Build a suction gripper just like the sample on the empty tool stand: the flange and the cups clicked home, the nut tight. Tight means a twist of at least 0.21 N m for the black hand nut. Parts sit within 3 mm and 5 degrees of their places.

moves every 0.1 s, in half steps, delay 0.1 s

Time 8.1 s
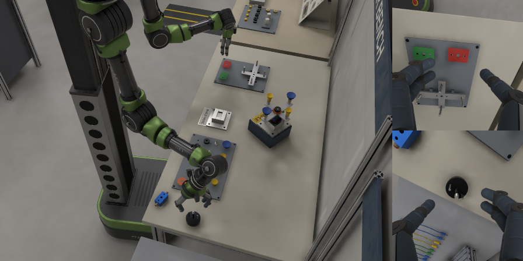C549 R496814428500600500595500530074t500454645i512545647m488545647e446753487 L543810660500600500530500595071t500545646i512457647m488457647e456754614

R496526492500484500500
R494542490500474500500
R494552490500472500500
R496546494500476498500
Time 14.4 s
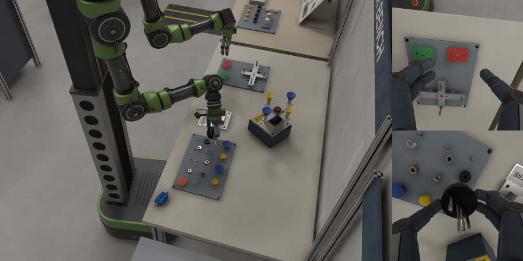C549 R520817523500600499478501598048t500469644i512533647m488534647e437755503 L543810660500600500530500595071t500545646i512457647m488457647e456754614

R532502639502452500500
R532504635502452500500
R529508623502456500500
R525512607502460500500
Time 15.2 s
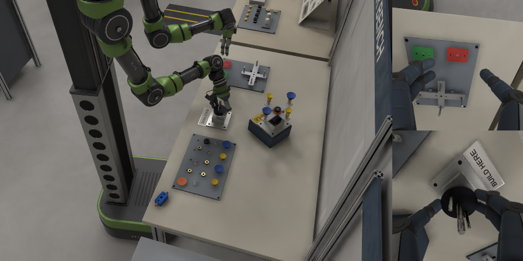C549 R529821559500600499438501579048t500469644i512533647m488534647e452751518 L543810661500600500530500595071t500545646i512457647m488457647e456754614

R500512506
R498506500
hold
hold
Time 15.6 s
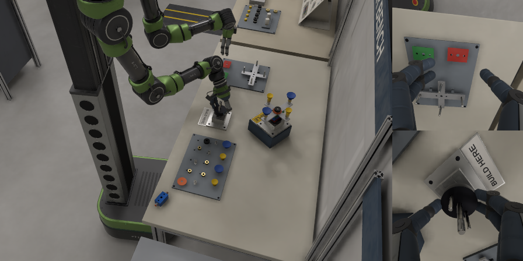C549 R529823561500600500437501578048t500469644i512533647m488534647e453750520 L543810660500600500530500595071t500545646i512457647m488457647e456754614

hold
hold
hold
R498496496
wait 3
R496502494504496502500
R494504492506494502500
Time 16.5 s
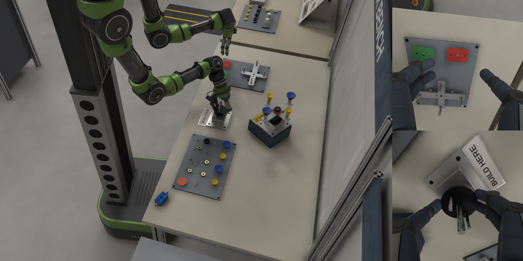C549 R529823560500600500437500578048t500469644i512533647m488534647e453750519 L543810660500600500530500595071t500545646i512457647m488457647e456754614

R494506492506494502500
R496506494
R498508498
R498510498
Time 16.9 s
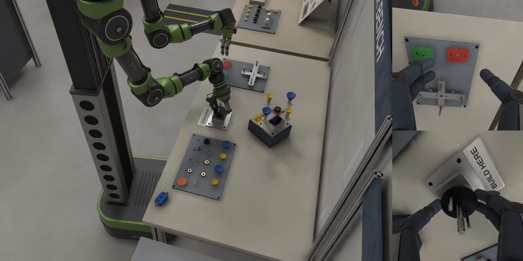C549 R529824560499600502435498576048t500469644i512533647m488534647e452751518 L543810660500600500530500595071t500545646i512457647m488457647e456754614

R498512500
R496514498
R498518498
R498520498
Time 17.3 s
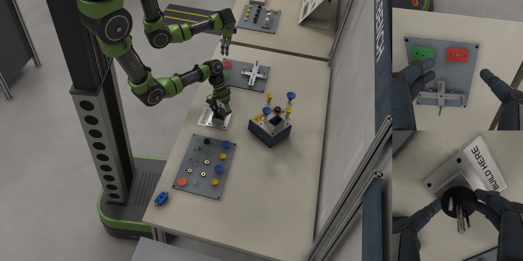C549 R529826560499600502435498576048t500469644i512533647m488534647e452751518 L543810661500600500530500595071t500545646i512457647m488457647e456754614

R496522498t500533488i500470490m500469490
R496526498
R496530498t500534486i500471491m500471491
R496530496
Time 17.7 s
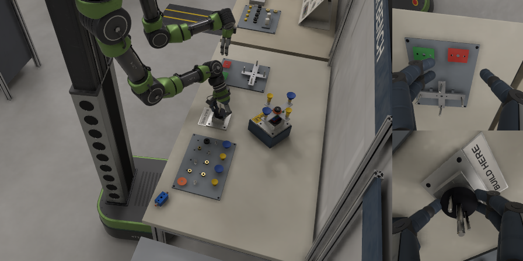C549 R529827560500600503435498576048t500468644i512533646m488534646e453750519 L543810660501600500530500595071t500545646i512457647m488457647e456754614

hold
L502500500500500502500
R494520498
R494512498
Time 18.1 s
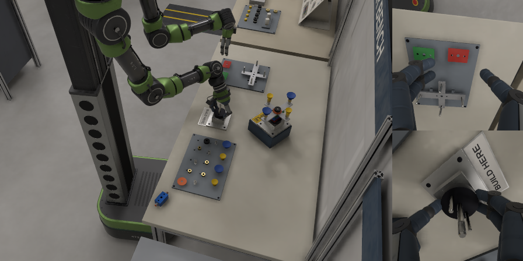C549 R529828560500600503435498576048t500469643i512534646m488535646e453750519 L543810660500600500530500595071t500545646i512457647m488457647e457754614

R494506498
R494502498
R494500498 L498498498
hold
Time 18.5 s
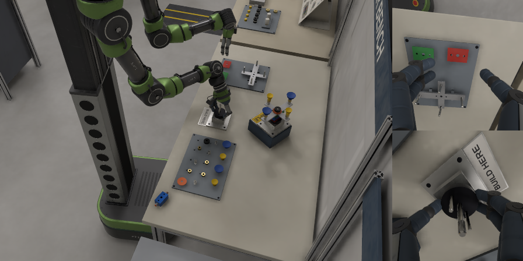C549 R529827560499600503435497576048t500469643i512534646m488534646e453751519 L543810661500600500530500595071t500545646i512457647m488457647e457754614

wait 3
R496498498
R496494498
R496492498
hold
hold
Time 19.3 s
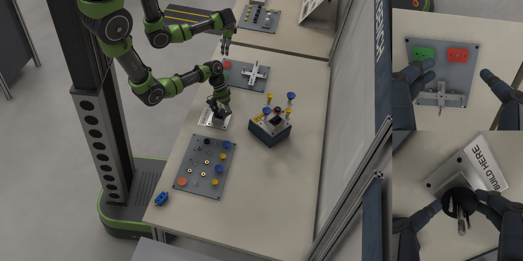C549 R529827560499600503435497576048t500469643i512534646m488534646e452751518 L543810660500600500530500595071t500545646i512457647m488457647e456754614

hold
R496494498t500518495i500485497m500485497
Rt500501500i500500501m500499500
Rt500499500i500501500m500501500
Rt500498500i500502500m500503500
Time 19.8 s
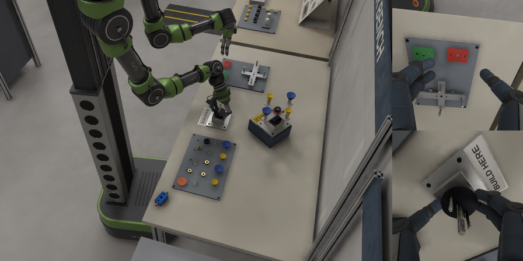C549 R529827560499600502435498576051t500467644i512535647m488536646e452751518 L543810660500600500530500595071t500545646i512457647m488457647e456754614

Rt500497500i500503500m500503500
Rt500491500i500508500m500508500
Rt500489501
Rt500492501m500505500
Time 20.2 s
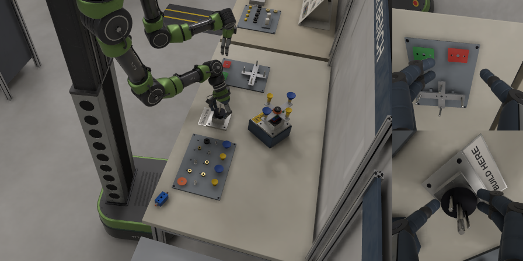C549 R529826560499600502435498576063t500461644i512540647m488541646e452751518 L543810660500600500530500595071t500545646i512457647m488457647e456754614

hold
hold
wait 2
R496480498
R496458498
